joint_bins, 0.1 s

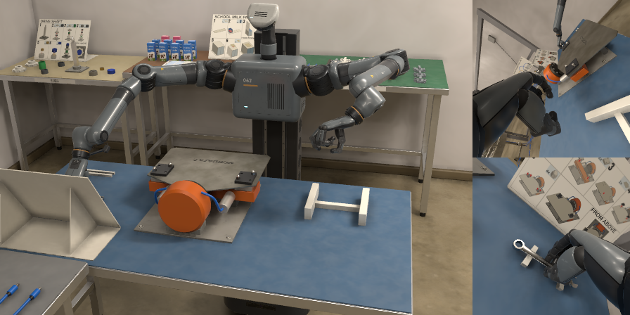R joints 68 80 -94 65 120 -27 -15, 642 -571 20, 2 0 -100, 100 3 2, 9, tips 17 32 123, 24 58 125, 6 59 124, -13 40 64. L joints 64 108 -58 112 147 -47 -72, 538 304 233, 35 -14 -92, -25 94 -24, 16, tips 17 -23 108, 26 -69 109, 6 -44 75, -13 -40 67. Torso joints 586. Base. Camera 2228 515 990, -87 -27 -41, -28 96 -3

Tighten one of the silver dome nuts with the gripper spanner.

128 128 128 128 128 128 128 0 128 128 128 128 128 128 128 128 128 128 128 126 128 128 128 128 128 128 128 43 128 128 128 128 128 128 128 128 128 128 128 128 128 128 128 128
